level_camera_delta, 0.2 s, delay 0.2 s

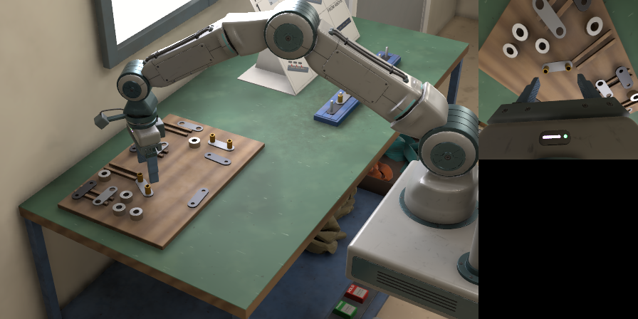R -226 991 1375, 2 100 0, -39 1 92, 76. Base. Camera 1058, -1 58 82, 100 2 0

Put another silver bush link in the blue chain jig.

R489509492501496501500 B500500500
